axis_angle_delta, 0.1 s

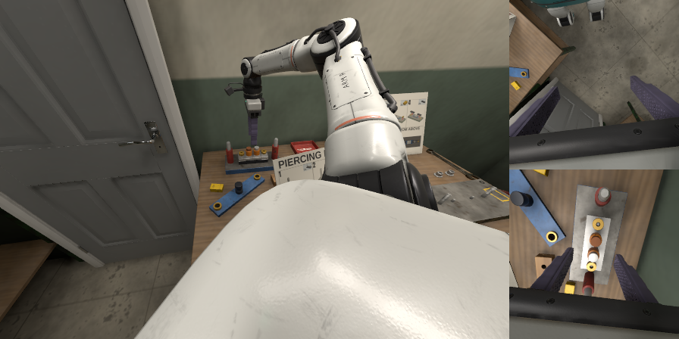R 418 -640 149, 0 1 -100, 59 -81 -1, 74. L 366 72 491, 0 0 -100, 0 100 0, 128. Base. Head -62 40. Camera 110 -75 516, 35 -67 -65, -88 -47 0

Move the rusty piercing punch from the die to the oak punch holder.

right position: -0.1 0.0 0.0; rotation: -0.94 -0.26 -0.21 0.4
left position: 0.0 0.0 0.0
base: 0.0 0.0 0.0
head: 0.1 -0.1
